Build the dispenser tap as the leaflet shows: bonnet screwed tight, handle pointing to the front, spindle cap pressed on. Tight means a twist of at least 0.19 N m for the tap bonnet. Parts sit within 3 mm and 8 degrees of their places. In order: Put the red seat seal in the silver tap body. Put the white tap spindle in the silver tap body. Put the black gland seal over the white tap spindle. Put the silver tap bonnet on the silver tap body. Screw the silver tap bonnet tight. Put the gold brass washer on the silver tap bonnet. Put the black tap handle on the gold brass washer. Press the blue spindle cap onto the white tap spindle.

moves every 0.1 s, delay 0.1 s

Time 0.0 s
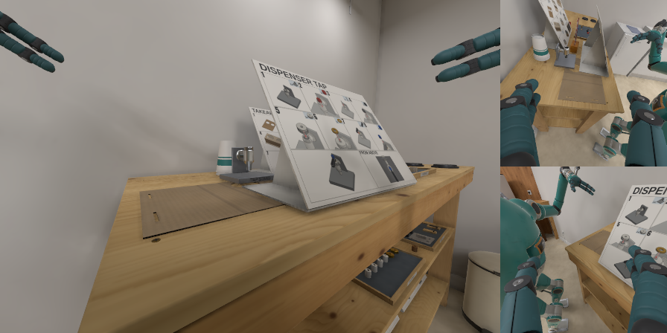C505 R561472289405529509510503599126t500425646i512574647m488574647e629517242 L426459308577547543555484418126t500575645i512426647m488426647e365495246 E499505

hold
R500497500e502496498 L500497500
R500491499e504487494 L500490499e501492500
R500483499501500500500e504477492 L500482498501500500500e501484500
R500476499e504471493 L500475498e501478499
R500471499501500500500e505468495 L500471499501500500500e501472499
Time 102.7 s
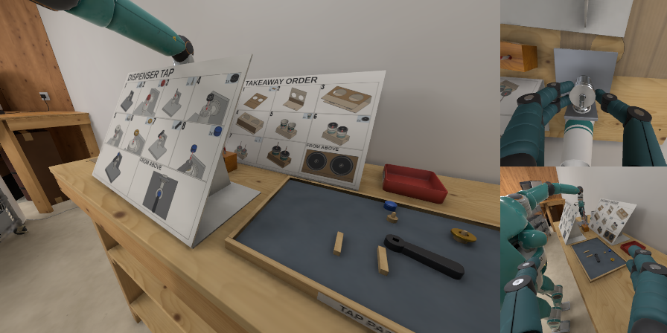C522 R584473220444529578582503558126t500425646i512574647m488574647e587510130 L447524404502600500420501560029t500523645i512478646m488477646e422456335 E548522

L500500500501556499500t500479492i500516495
L500499500501556499500m500516495
L500500500501556499500t500477491i500517495m500517495
L500500500501556499500t500476490i500518494m500518494
L500500500501556499500t500475490
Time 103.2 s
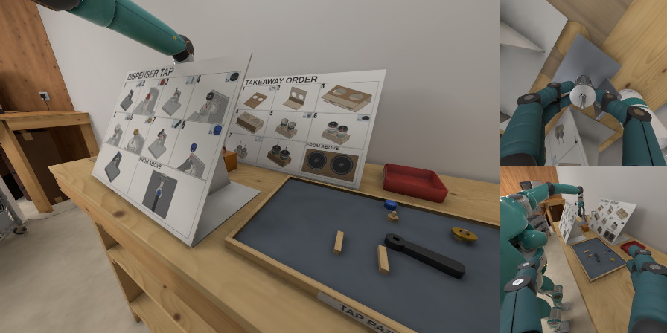C522 R584473220444529578582503558126t500425646i512574647m488574647e587509130 L447524405502600499511501599028t500523645i512478646m488477646e422456335 E548522

L500500500501557498500t500474489i500519493m500518494
L500500500501556498500
L500500500501556498500
L500500500502556499500
L500500501502557498500e500498500
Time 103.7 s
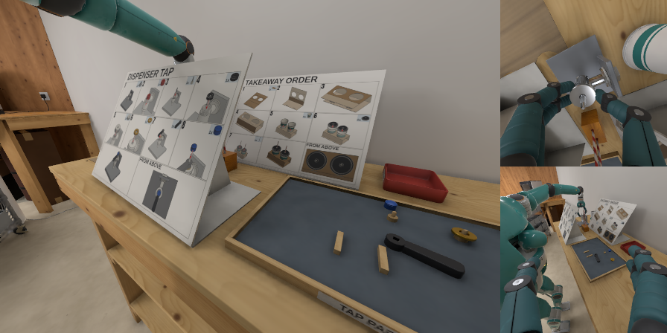C522 R584473220444529578582503558126t500425646i512574647m488574647e587509130 L447524405502600498591499541028t500523645i512479646m488477646e422458335 E548522

L500500501501556498500
L500499501501556498500
L500500501501556498500
L500500501501556498500
L500500501501556498500
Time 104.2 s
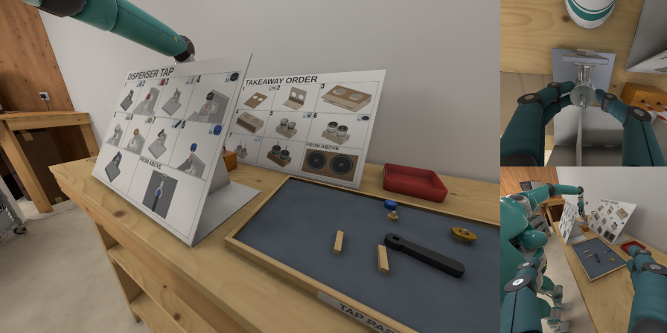C522 R584473220444529578582503558126t500425646i512574647m488574647e587509130 L447524405501600498581498441028t500523645i512479646m488478646e422458335 E548522

L499500501501556498500
L499500501501556498500
L499500501501552499500
L499499501501533499500
hold
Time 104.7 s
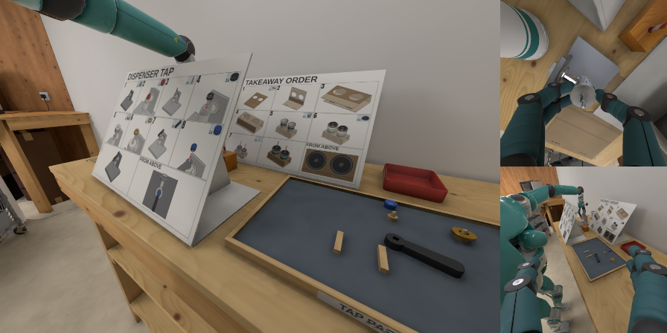C522 R584473220444529578582503558126t500425646i512574647m488574647e587509130 L447524404501600499485499401028t500523645i512479646m488478646e421459335 E548522

hold
hold
L500500500500500500500
hold
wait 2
L500500501500498500500t500484494i500511497m500511497
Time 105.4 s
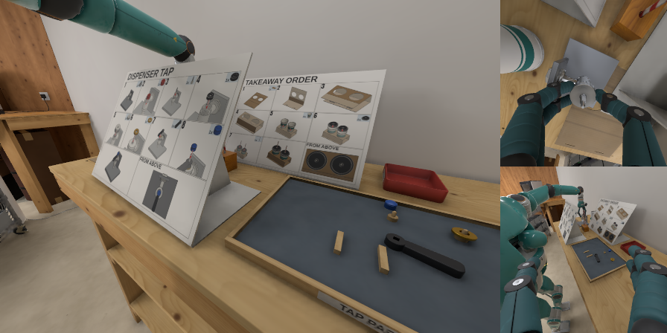C522 R584473220444529578582503558126t500425646i512574647m488574647e587509130 L447524404501600499480499402028t500523645i512479646m488478646e421459335 E548522

L499499501500496500500t500497500i500502500m500502500
L499499501500495500500t500501500i500499500m500499500
L500500501500491500500t500502500i500498500m500498500
L500500501499474501500t500503500i500496500m500496500
L500500500499456501500t500503499i500496500m500496500
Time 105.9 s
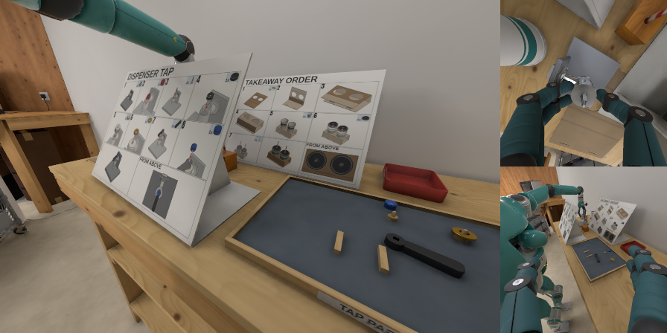C522 R584473220444529578582503558126t500425646i512574647m488574647e587509130 L447524404501600499494499400033t500527646i512477646m488476646e421459335 E548522

L501500500499447501500
L500500500499446501500m500499500
L500500500499446501500t500501500i500498500m500499500
L500500500499445502500i500498500
L501500500499445502500m500499500
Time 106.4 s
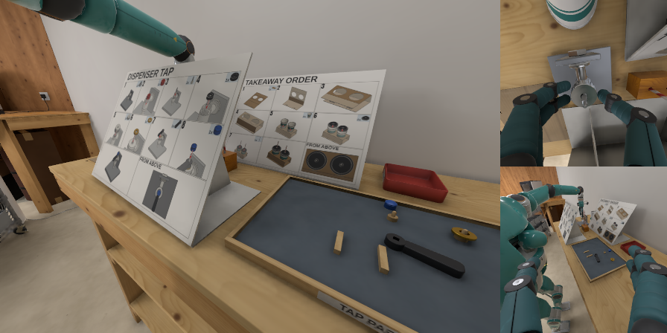C522 R584473220444529578582503558126t500425646i512574647m488574647e587509130 L447524405501600499579498439040t500529645i512473646m488473646e421459335 E548522

L501500500499445501500
L500500500500445501500i500499500e500495500
L499500501499445502500
L500500501499445502500m500499500
L500501500499445501500
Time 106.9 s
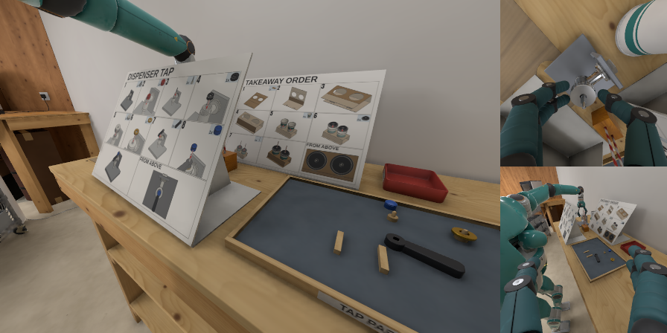C522 R584473220444529578582503558126t500425646i512574647m488574647e587509130 L447524405501600499593500537041t500530645i512471646m488472646e422458335 E548522

L500500500500446501500
L499500500499445502500
L499500500499445502500
L500500500499445501500
L500499500499445501500
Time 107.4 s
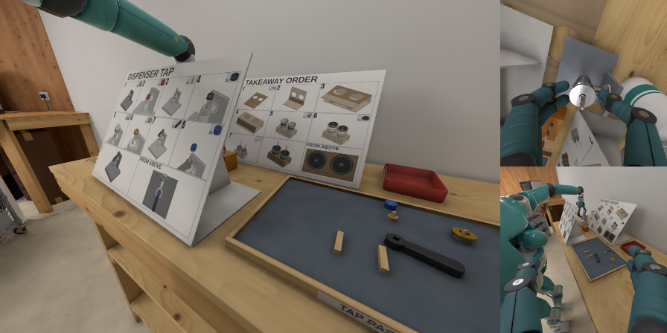C522 R584473220444529578582503558126t500425646i512574647m488574647e587509130 L447524405501600499517501598041t500530645i512471646m488471646e422458335 E548522

L499499500499445501500
L499500500499445502500
L500500500499445502500e501496498
L500500499499446501500
L500500499500449501500
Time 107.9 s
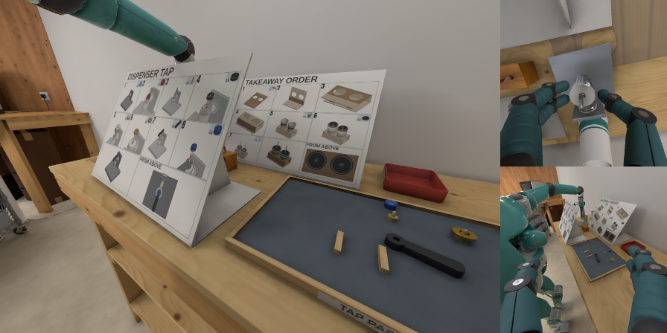C522 R584473220444529578582503558126t500425646i512574647m488574647e587509130 L447524405501600499425502566041t500530645i512471646m488471646e423457335 E548522

L499501500500467501500
hold
L500500500
hold
Lt500497500i500504500m500503500
Lt500496500m500504500
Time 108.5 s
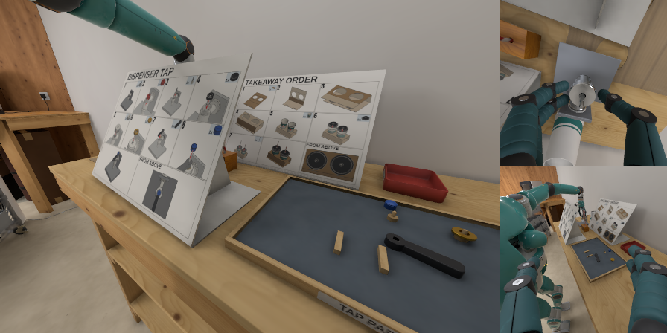C522 R584473220444529578582503558126t500425646i512574647m488574647e587509130 L447524405501600499406501533041t500530645i512471646m488471646e422457335 E548522

Lt500496500i500505500
Lt500496500i500504500m500504500
Lt500496500i500504500m500504500
Lt500501500i500499500
Lt500496499i500504499
Lt500485495i500512496m500510497
Lt500476491i500518494m500516495
Lt500478491
L500500500500504500500i500518495m500517495
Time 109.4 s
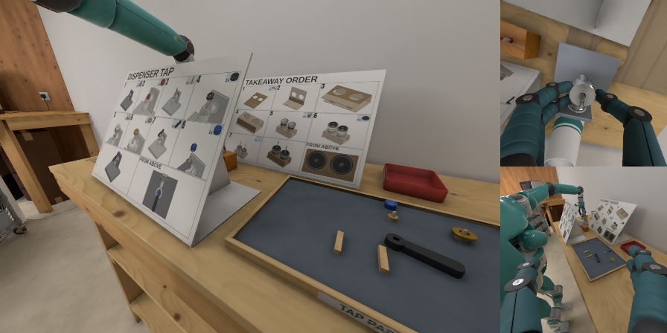C522 R584473220444529578582503558126t500425646i512574647m488574647e587509130 L447524405501600499406501533029t500523645i512476646m488477646e422457335 E548522

L500500500500523500500t500481493i500517495m500515495
L500500500500545499500t500483494i500516496m500513496
L500500500501556499500
L500500499501558499500
L500500499501558499500t500481493i500516495m500514496
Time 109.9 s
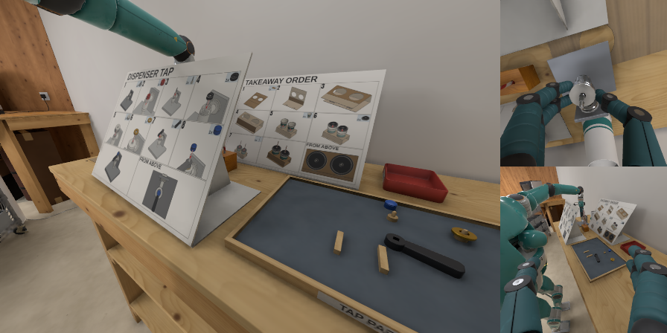C522 R584473220444529578582503558126t500425646i512574647m488574647e587509130 L447524405501600499446501584029t500523645i512477646m488477646e422458335 E548522

L500500500501558499500t500479492i500517494m500515495e500499500
L500500500501558499500t500478491i500518494m500516495
L500500500501558499500t500475490i500520493m500518494
L499500500501558499500t500475489
L500500500501558498500
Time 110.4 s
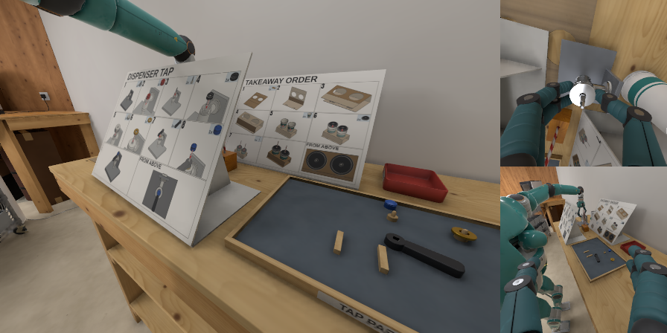C522 R584473220444529578582503558126t500425646i512574647m488574647e587509130 L447524405500600499549501587029t500523645i512477646m488478646e422458335 E548522

L500500500501558498500i500521492m500519493
L499500500501558499500
L500500500501558499500e499499499
L499500501501558498500
L499500501501558498500
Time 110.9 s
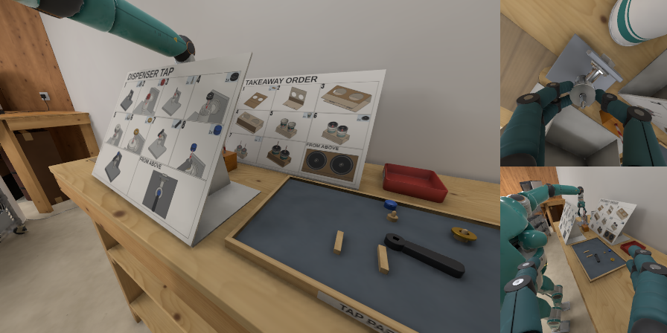C522 R584473220444529578582503558126t500425646i512574647m488574647e587509130 L447524404501600499599499487028t500523645i512478646m488478646e421459335 E548522

L499500501501556498500
L499500501501549499500
L499500501501541499500
L500499501501534499500t500474489i500519493m500517494
L499499501500528499500
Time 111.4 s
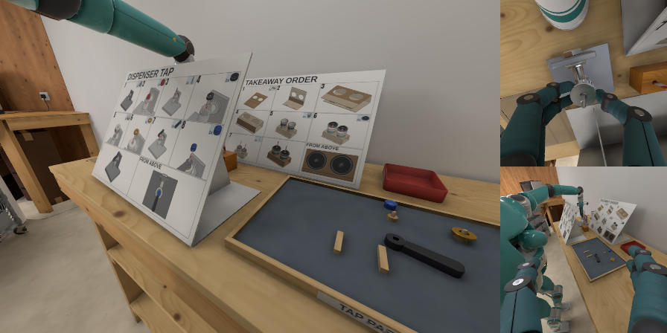C522 R584473220444529578582503558126t500425646i512574647m488574647e587509130 L447524404501600500560499420028t500524645i512478646m488479645e420459335 E548522

L499499501500522499500
L500499501500517499500
L500499501500510500500
hold
hold
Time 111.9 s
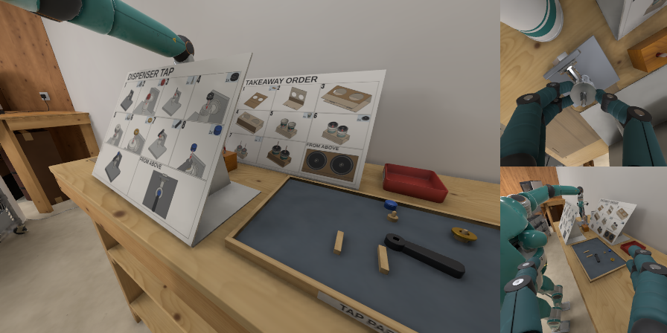C522 R584473220444529578582503558126t500425646i512574647m488574647e587509130 L447524404501600499533499406028t500524645i512477646m488480645e420460335 E548522

Lt500480492i500515495m500512496
Lt500493498i500505499m500504499
Lt500501500i500499500m500499500
Lt500502500i500498500m500498500
Lt500502500i500497500m500496500
Lt500503500i500496500m500496500
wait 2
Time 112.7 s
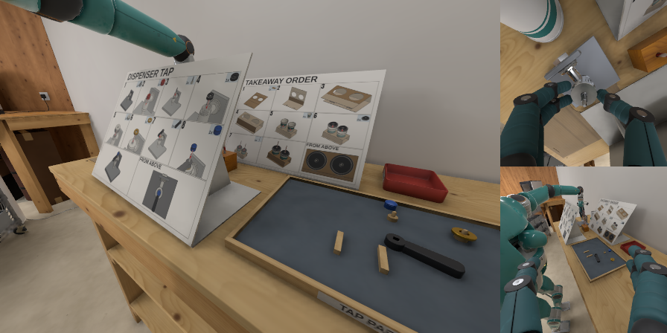C522 R584473220444529578582503558126t500425646i512574647m488574647e587509130 L447524404501600499533499405037t500528645i512473646m488475646e421460335 E548522

Lt500501500m500497500
Lt500501500i500499500m500497501
Lt500501500i500499500m500497501
Lt500501500i500499500
hold
Lm500499500
hold
Le501495499
hold
Le503491499
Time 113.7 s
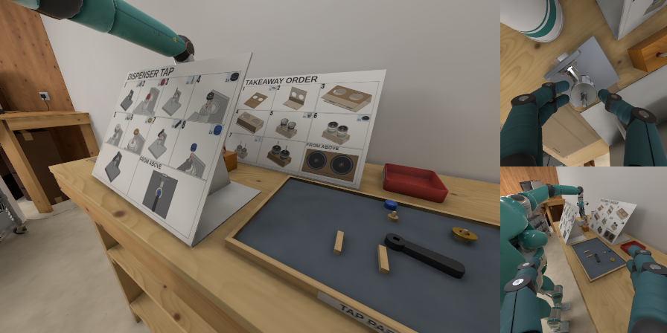C522 R584473220444529578582503558126t500425646i512574647m488574647e587509130 L447524404501600499533499405042t500530645i512471646m488471647e421459335 E548522

hold
Le503492499
L500501500e504492499
Le505491499
Le505491499
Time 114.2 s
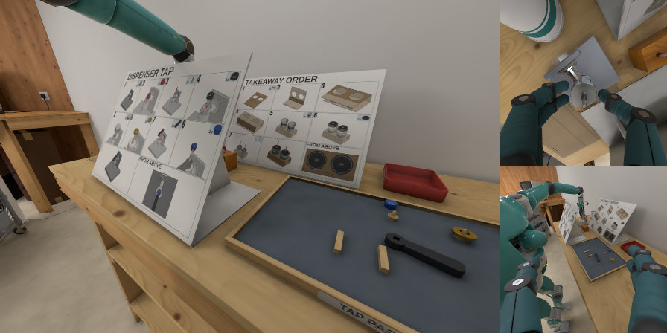C522 R584472220444529578582503558126t500425646i512574647m488574647e587509130 L447524404501600499533499405042t500530645i512471646m488471647e423455335 E548522

hold
Le506492500
hold
Le506492499
Le507492499
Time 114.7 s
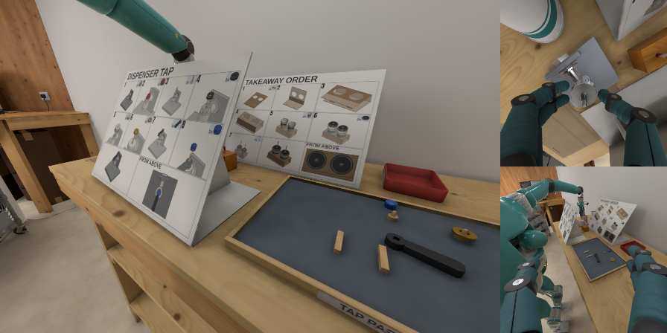C522 R584473220444529578582503558126t500425646i512574647m488574647e587509130 L447524404501600499533499405042t500530645i512471646m488471647e425451335 E548522

hold
L500500500500500500500
hold
hold
hold
L500488500t500501500i500499500m500499500
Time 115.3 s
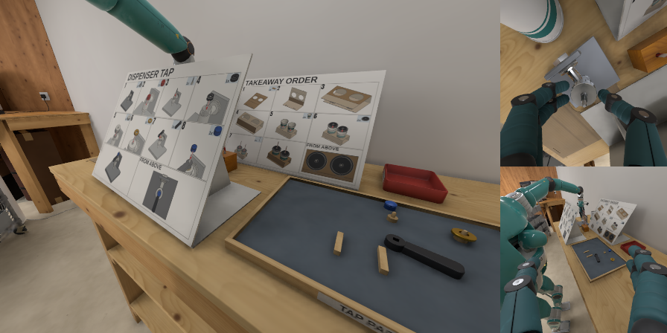C522 R584473220444529578582503558126t500425646i512574647m488574647e587509130 L447524404501600499532499405042t500530645i512471646m488471647e427449335 E548522

L500474500e493496496
L500461500502500500500
L499454500503499500500
L502444499507498500500
L504440496511497500500
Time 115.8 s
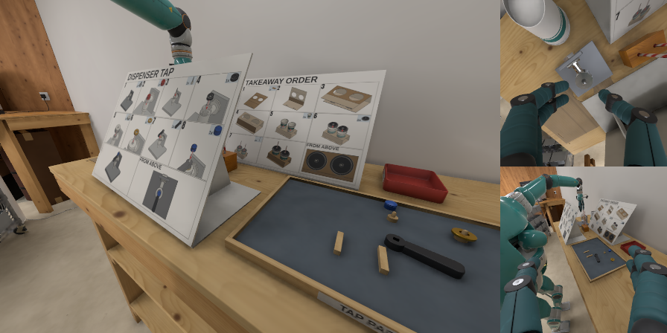C522 R584473220444529578582503558126t500425646i512574647m488574647e587509130 L447506404502600503533502406044t500531645i512470646m488470647e423445332 E548522

L514446486514498500500
L525458477516500500500
L534470470518501498500
L539481465519502496500
L543490462519503495500
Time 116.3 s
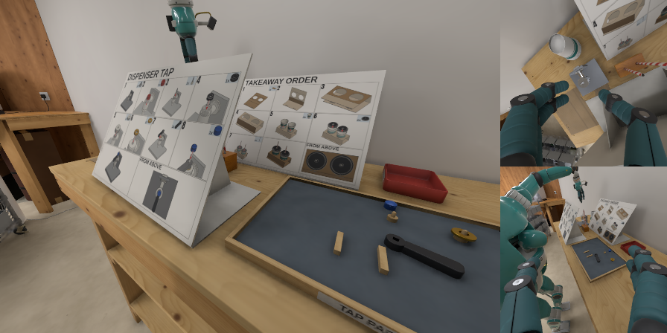C522 R584473220444529578582503558126t500425646i512574647m488574647e587509130 L459482394504595532535529411044t500531645i512470646m488470647e408441324 E548522

L547496459519503493500
L550499456519504490500
L550502456518505488500
L550503457515505487500
L550503458510506486500
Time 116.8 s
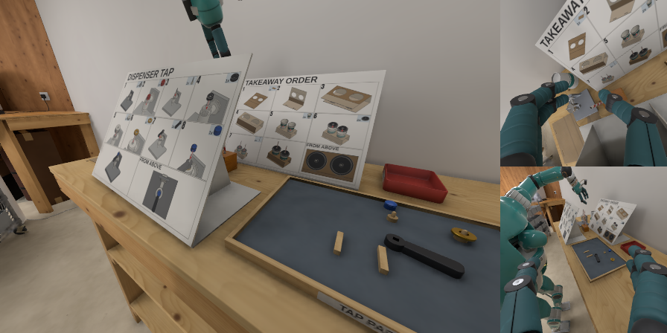C522 R584473220444529578582503558126t500425646i512574647m488574647e587509130 L486480373521575563537554424044t500531645i512470646m488470647e401444320 E548522

L550502458505506486500
L550501458501507487500e525484508
L550501458497507489500e531479509
L550500459494507490500e535478508
L550501459492508491500e538480507
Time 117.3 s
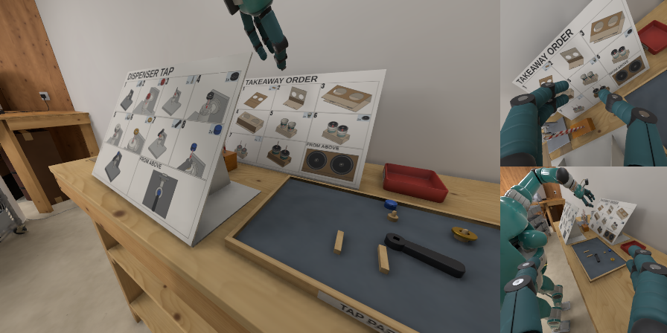C522 R584473220444529578582503558126t500425646i512574647m488574647e587509130 L514480350545564563540549422044t500531645i512470646m488470647e413437325 E548522

L550501460491508493500e541480505
L550500460490507495500e545480503
L551500460487507499500e550481500
L551501460485507503500e553483497
L552500460484506507500e557484493
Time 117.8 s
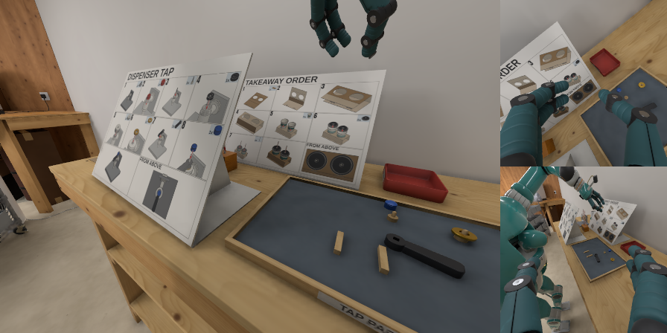C522 R584473220444530578582503558126t500425646i512574647m488574647e587509130 L542480328557570543532529410044t500531645i512470646m488470647e437425327 E548522

L551503460484505511500
L551511461484504515500
L547523463485503517500
L542536467487502519500
L533547474489500519500
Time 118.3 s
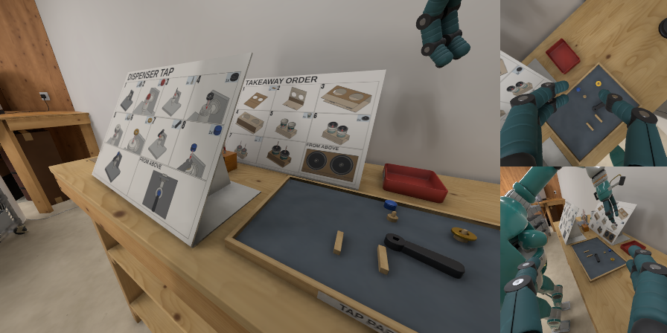C522 R584473220444530577582503558126t500425646i512574647m488574647e587509130 L569488307538591516521508403044t500531645i512470646m488470647e472422321 E548522

L523556483491498518500e556532483
L514560490493497516500
L507562495495496514500
L503558499496496511500
L501549500498497507500
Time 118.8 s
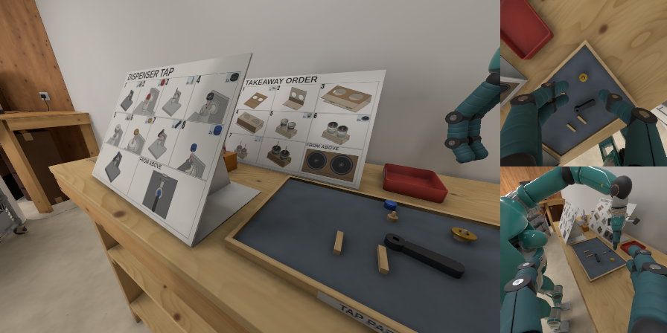C522 R584473220444530578582503558126t500425646i512574647m488574647e587509130 L577519300507600503525501403044t500531645i512470646m488470647e501441313 E548522

L500540500499499504500
L500530500
L500521500
L500512500
L500506500
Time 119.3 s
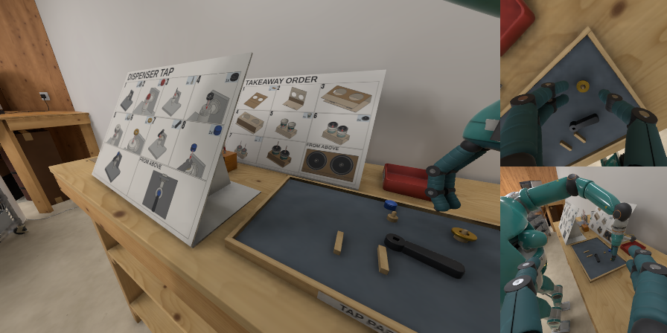C522 R584473220444529578582503558126t500425646i512574647m488574647e587509130 L577537300502600501526501403044t500531645i512470646m488470647e507454312 E548522

L500502500
hold
hold
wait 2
L500504500500499500500t500495500i500504500m500505500
L500508500
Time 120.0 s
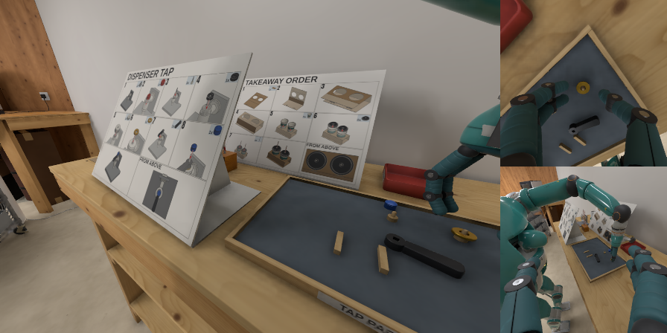C522 R584473220444529578582503558126t500425646i512574647m488574647e587509130 L577538300502600501526501403044t500531645i512470646m488470647e507455312 E548522

L499511500t500495500i500504500m500505500
L499510500t500495500i500504500m500505500
L499509499t500495500i500504500m500505500
L500507500t500495500i500504500m500505500
L500504500t500495500i500504500m500505500
